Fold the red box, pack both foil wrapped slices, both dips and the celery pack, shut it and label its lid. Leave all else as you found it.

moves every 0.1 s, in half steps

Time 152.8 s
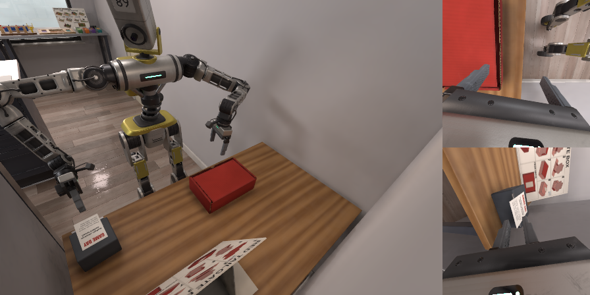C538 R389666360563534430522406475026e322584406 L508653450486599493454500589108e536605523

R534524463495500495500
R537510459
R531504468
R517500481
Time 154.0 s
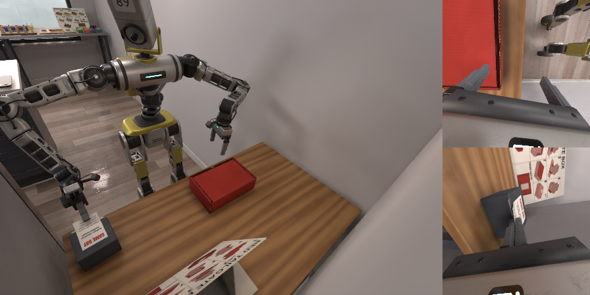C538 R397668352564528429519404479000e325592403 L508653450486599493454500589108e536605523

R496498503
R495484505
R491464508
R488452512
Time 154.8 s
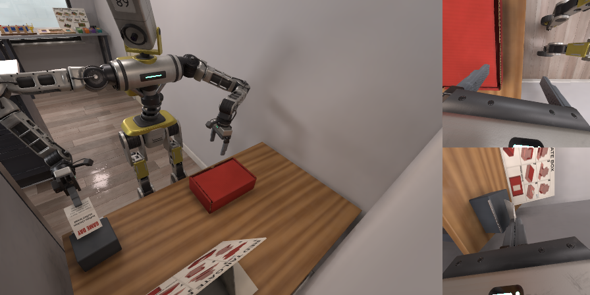C538 R393650356563531429520405477000e319574410 L508653450486599493454500589108e536605523

R492458510
R498486502
hold
hold
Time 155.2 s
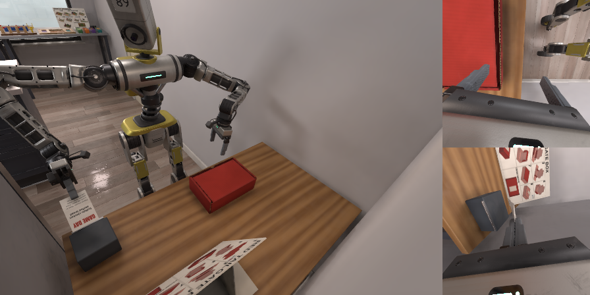C538 R391645357563531429521405477000e318569412 L508653450486599493454500589108e536605523

R527504513 L523500480495496497467
R558508528498500498500 L545498459491490494460
R580508538498502498500 L562498448488488492460
R590506544 L571496442488488490460
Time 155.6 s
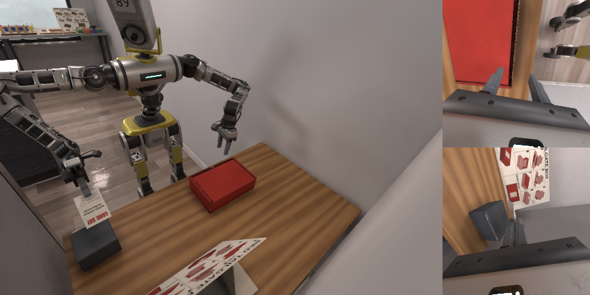C538 R402646363563530428519404478000e320576409 L516653442490599487449507586047e536605520

R592504548498502500500 L575494441488488490460
R594502548 L575494441488488492472
R595500550 L574494438488486490500
R593498550500500498500e559586469 L570496438488486490500
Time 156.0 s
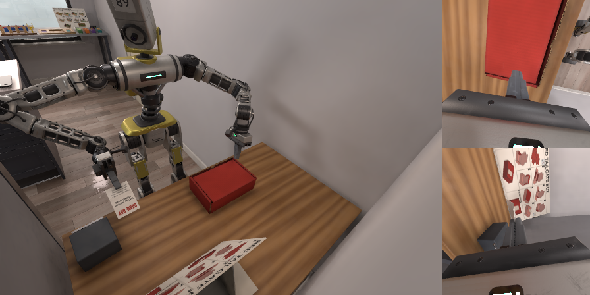C538 R423646373563529428519404478000e328594402 L533651429499597478442518579000e535604513

R591498550500502498500e572586470 L553498447488488492500
R593496550e581588477 L539500456491490494500
R593496552e591588487 L520500476495494495500
R591496552e599580494
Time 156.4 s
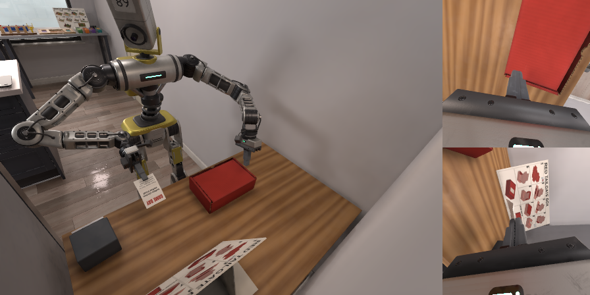C538 R444646385562529427518404478000e346614397 L542651420505596472437525574000e534604507

R591496552500502500500e604574501
R591496552e610568510
R591498552e609556518
R591498552500500500500e608546525
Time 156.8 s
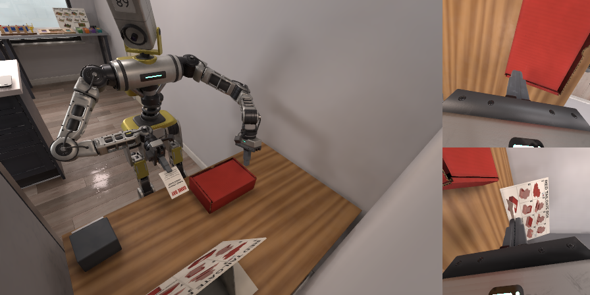C538 R464645396561529426518404478000e370629399 L542651420505596472437525574000e534604507

R591496552500502500500e610538533
R591496552e607530537
R591496552e601520542
R589496553502500502500e598512547
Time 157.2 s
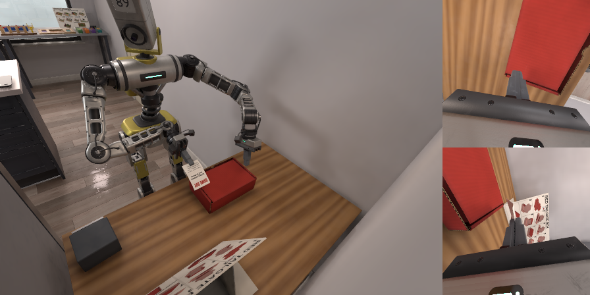C538 R485645408560529425518404478000e394636407 L542651420506596472437525574000e534604507

R589498555502502502500e595504552
R587500553e589498555
R572502546502500500500
R551502533502500502500
